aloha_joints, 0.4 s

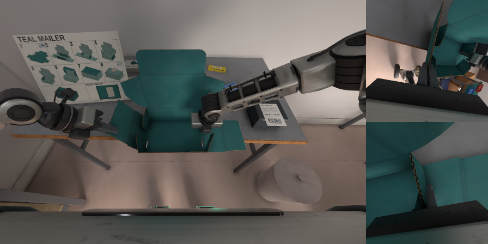R joints 87 22 -125 103 63 -55 93, 414 -85 17, 22 0 -98, 2 -100 0, 2. L joints 29 85 -50 131 84 -48 44, 337 233 135, 24 -46 -86, 0 -88 47, 2. Torso joints 460. Base. Head 0 56. Camera 110 0 521, 56 0 -83, 0 -100 0
[0.507, 1.481, -0.877, 2.286, 1.459, -0.837, 0.776, 0.02, 1.520, 0.383, -2.188, 1.790, 1.092, -0.959, 1.624, 0.02, 0.460, 0.000, 0.000, 0.000, -0.002, 0.978]

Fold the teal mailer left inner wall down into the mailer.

[0.395, 1.571, -0.939, 2.092, 2.067, -0.604, 0.138, 0.24, 1.512, 0.376, -2.195, 1.785, 1.083, -0.961, 1.628, 0.00, 0.459, 0.000, 0.000, 0.000, -0.002, 0.978]
